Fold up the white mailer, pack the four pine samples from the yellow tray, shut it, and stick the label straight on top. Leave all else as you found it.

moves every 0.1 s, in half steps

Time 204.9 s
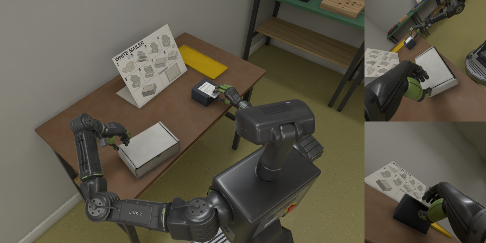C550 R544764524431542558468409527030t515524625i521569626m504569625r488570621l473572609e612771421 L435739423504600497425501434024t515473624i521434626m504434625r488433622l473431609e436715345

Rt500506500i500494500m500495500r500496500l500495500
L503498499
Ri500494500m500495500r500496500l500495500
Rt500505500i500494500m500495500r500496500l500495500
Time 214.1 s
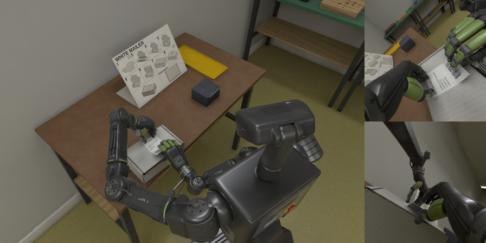C550 R477754428447542573472409531019t517529625i521563625m504563625r488564622l472566609e576765424 L460758448504600497425501434030t518478625i521434626m504432626r488433622l473431609e446723364

R576466552t497500497i500506500m500506500r500506500l500506500e568492553 L501512496t492500500
R582462572t499491500i500507500m500508500r500507500l500507500e578486559 L506488489t494498499
R577464574t501489501i500506500r500506500l500506500e579478557 L517468478t495497499m500499501
R578464572t501486501i500510500m500510500r500510500l500509500e584472555 L532466461t501496500m501501500
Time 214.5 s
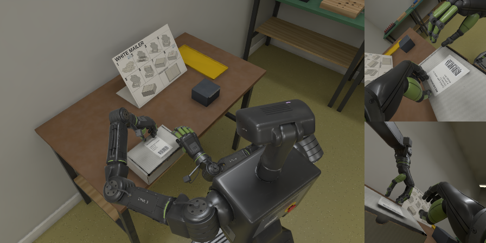C550 R494746442447543573471410532033t514524623i521572625m504573625r488573622l472575609e592762436 L461756447504600496425500434029t511477625i521434626m503430627r488433622l473431609e445723362

R575468562t501490501l500507500e580470547 L541484447t504496500m501503499
R548480537 L540510451
L530524466m500502499
L515532484
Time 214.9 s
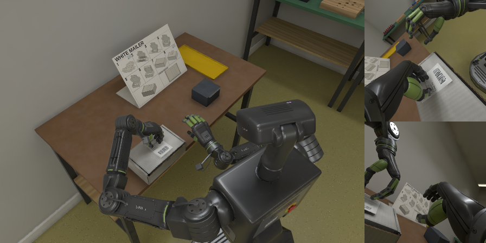C550 R504742451447542573472410532050t515514624i521579625m504579625r488580622l472582609e604758443 L469756437503600497425500434024t514473625i521434626m504433626r488433622l473431609e442726353

L503530497
L500518500
L499506497i500499500m500498501r500499500
L493472495
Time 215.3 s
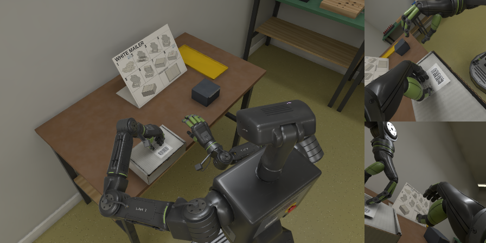C550 R504742450447542573472409532051t515514624i521579625m504579625r488580622l472582609e603758443 L469759437504600497425501434024t515473625i521434626m504434625r488433622l473431609e442728353

L480440490t500505500i500495500m500494501r500495500l500496500e487466500
L449434476m500495500
L422450464t500506500i500495500m500495500r500495500l500494500
L409460457t500506500i500495500m500495500r500495500l500494500
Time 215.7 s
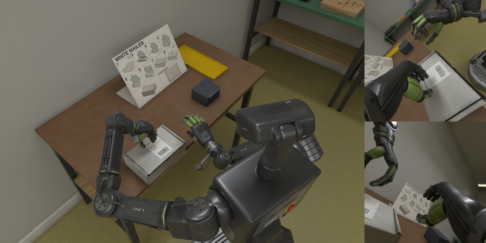C550 R503742451447542573472410532051t515514624i521579625m504579625r488580622l472582609e603758443 L461749434504600496425500434032t515477625i521429626m504429626r488429622l473427609e439721350

L406460456t500506500i500495500m500495500r500495500l500494500
L405460458t500507500i500493500m500494500r500493500l500494500
L413466463
L449478476
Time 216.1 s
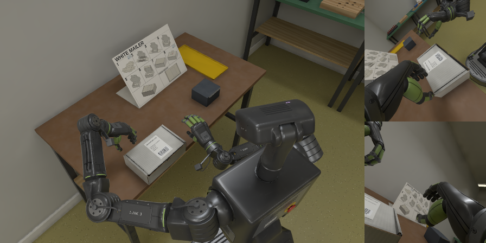C550 R503742451447542573472410532051t515514624i521579625m504579625r488580622l472582609e603758443 L438740424504600497425501434048t515484625i521422626m504422626r488421622l473419610e437716345

hold
hold
hold
hold
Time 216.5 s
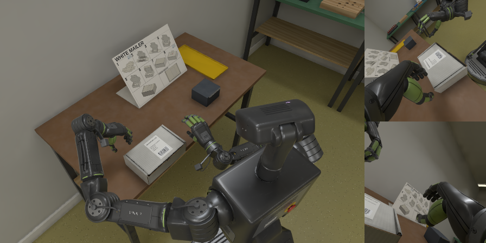C550 R503742451447542573472410532051t515514624i521579625m504579625r488580622l472582609e604758443 L436739423504600496425501434050t515485625i521421626m504421626r488420622l473419610e436715345

hold
L504498501
hold
hold
L511498500t500497500i500501500m500502500r500502500
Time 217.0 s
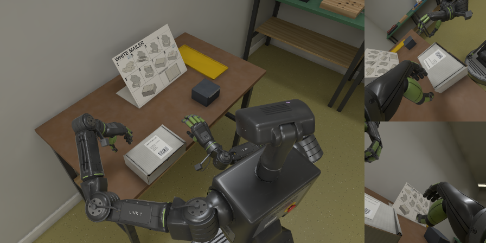C550 R503742451447542573472410532051t515514624i521579625m504579625r488580622l472582609e603758443 L436739423504600496425501434050t515485625i521421626m504421626r488420622l473419610e436715345

L542504507500496500500t501495499i500502499m500502499r500503500l500503500
L577510516500492500500t501489499i500505499m500503499r500506500l500506500e502514490
L597514520500490500500t500496500i500505500m500505500l500503500
L602516519500490500500t500497500m500505500r500506500l500503500
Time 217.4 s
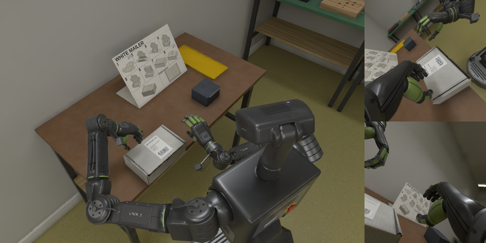C550 R503742451447542573472410532051t515514624i521579625m504579625r488580622l472582609e604758443 L449742426504600496428500430038t516477624i521425625m504424625r488425622l473423610e437717344

L600516518502490501500t499499500i500504500m500505500l500503500
L597516520500490500500t500497500i500505500m500505500r500506500
L595516519501488498500i500505500m500505500r500505500l500503500
L588522516501490498500t500497500i500504500m500504500l500504500
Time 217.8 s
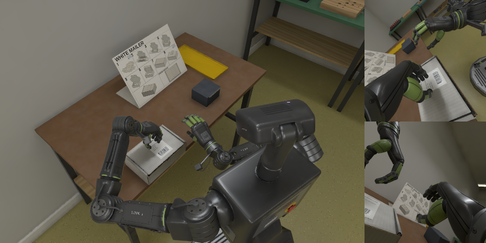C550 R503742451447542573472410532051t515514624i521579625m504579625r488580622l472582609e604758443 L470746430504600497434500425030t515476624i521430625m504431625r488432622l473426610e439722346

L564544507500494500500t500497500i500504500m500503500
L533562497t500496499l500504500
L513552494t500498500
L504532495t500494499i500503499m500502499
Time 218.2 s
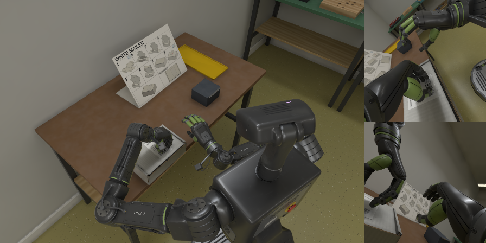C550 R503742451447542573472410532051t515514624i521579625m504579625r488580622l472582609e603758443 L479757431504600496436500423023t515472624i521434625m504434625r488433622l473430610e441728346

L503522499t500500501i500499500m499500500
L502522501i500499500m500499500
L502514501
Lt500502500
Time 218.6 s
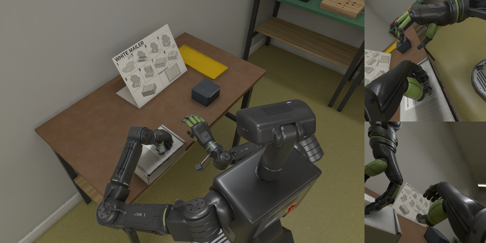C550 R504742450447542573472409532051t515514624i521579625m504579625r488580622l472582609e603758443 L479759431504600497436501423021t516471624i521434625m504436624r488433622l473431610e441729346

L497510503
L491508507t499503501m500497502
L478506518t498503501m500496502
L467506526t497501500m500497502
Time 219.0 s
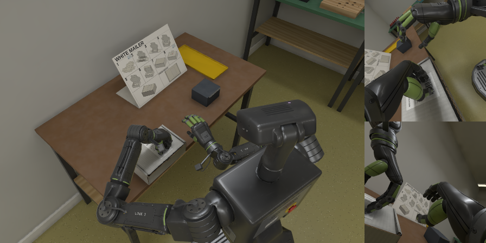C550 R504742450447542573472409532051t515514624i521579625m504579625r488580622l472582609e603758443 L477759433504600497436501423022t517472624i521434625m504435624r488433622l473431610e442729347

L462508528t498494498i500503499m500500501e502492518
L465506525t499489497i500506499m500502500
L480498514i500505499
L491484501t500494499
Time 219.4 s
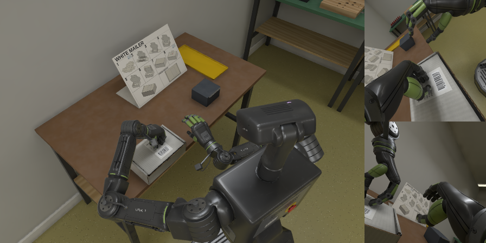C550 R503742451447542573472410532051t515514624i521579625m504579625r488580622l472582609e603758443 L471759438504600497436500423010t516463622i521438624m505438623r488433622l473431610e442727351

L491456490t500501500i500499500m499497501
L482434478t499510502i500493501m499494501r500497500l499497500
L462440458t499517503i500488502m500490501r500493500l499493500
L444456438t499513502i500492501m500493501r500495500l500496500
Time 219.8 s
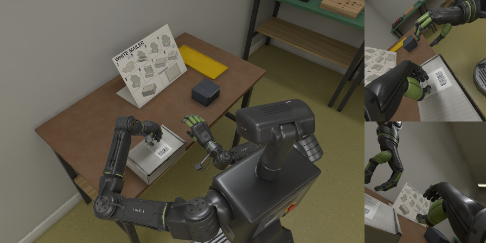C550 R504742451447542573472410532051t515514624i521579625m504579625r488580622l472582609e604758443 L466749434504600497436500423023t515470623i521433625m504432625r488430622l472428610e439723348

L433464428t500515501i500488500m500489500r500490500l500490500
L431466427t500506500i500496500m500497500r500497500l500497500
L434466426t500513500i500488500m500489500r500489500l500489500
L443466431m500492500
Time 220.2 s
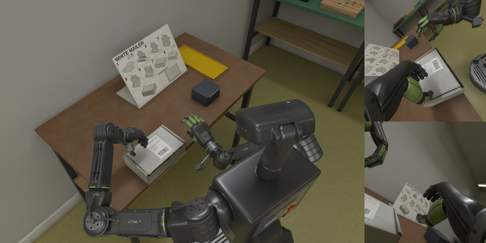C550 R503742450447542573471410532051t515514624i521579625m504579625r488580622l472582609e604758443 L451742418504600497436501423045t515483624i521423626m504423625r488423622l472420610e436718333

L467478458l500493499
L490490486
hold
hold
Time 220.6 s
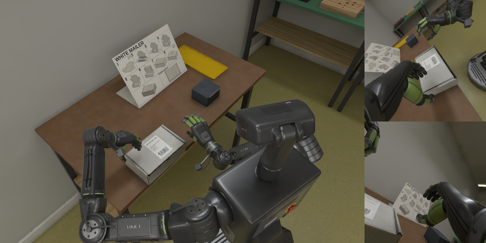C550 R503742451447542573472410532051t515514624i521579625m504579625r488580622l472582609e604758443 L446739413504600497436500423060t515491624i521416625m504416625r488416622l472413609e435717329

R534474517t500495500i500506500m500505500r500506500l500506500 L489482468t500505500i500495500m500495500r500494500l500495499e497484469
R566452534 L472464432m500494500
R581440541t500486500i500514500m500514500r500514500l500513497 L465456416t500509500i500491500m500491500r500490499l500492498
R575446539e574450530 L469460422t500507500
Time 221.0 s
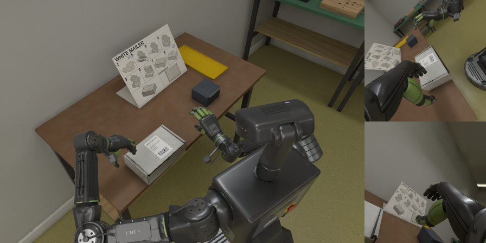C550 R514734457447542573471410532063t515508625i521586625m504586625r488587622l472589609e615752447 L441733402504600497436500423071t515496624i521410626m504410625r487409622l472408608e435712319

R547468524 L479474454
R515488510m500503500 L492490486m500498500r500499500
hold
L502500501500500500500
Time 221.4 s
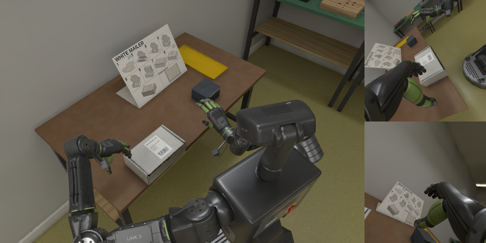C550 R520730460447543573471410532080t515499624i521594625m504594625r488594622l472596607e621748450 L438730396504600497436500423080t515501624i521406625m504406625r487405621l472404607e435710314

hold
L505496498
hold
R504500500
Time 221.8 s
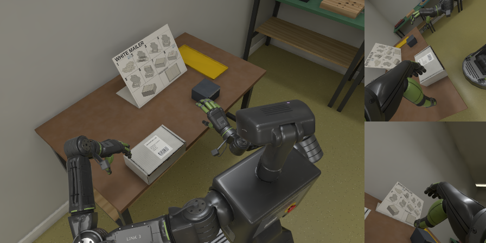C550 R520730460447542573472410532080t515499624i521594625m504594625r488594622l472596607e621748450 L438730396504600497436501423080t515501624i521406625m504406625r487405621l472404607e435710314

R504500500 L503496499
hold
hold
hold
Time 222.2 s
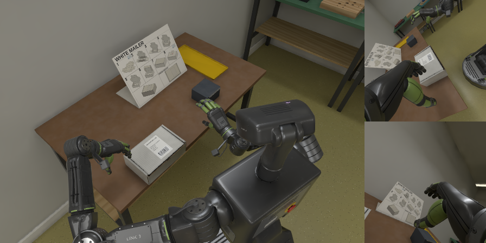C550 R520730460447542573472410532080t515499624i521594625m504594625r488594622l472596607e621748450 L438730395504600497436501423080t515501624i521406625m504406625r487405621l472404607e435710314

R504498500
hold
hold
hold
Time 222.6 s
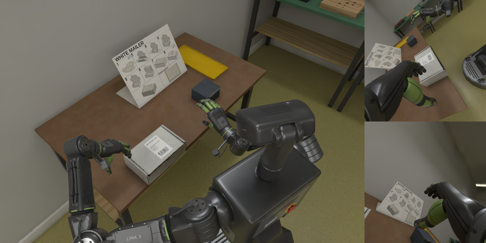C550 R520730460447542573472410532080t515499624i521594625m504594625r488594622l472596607e621748450 L438730395504600497436501423080t515501624i521406625m504406625r487405621l472404607e435710314

hold
hold
hold
hold
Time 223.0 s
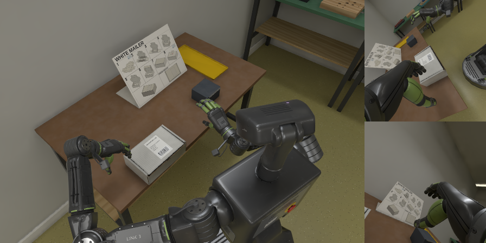C550 R520730460447542573472410532080t515499624i521594625m504594625r488594622l472596607e621748450 L438730395504600497436501423080t515501624i521406625m504406625r487405621l472404607e435710314

done
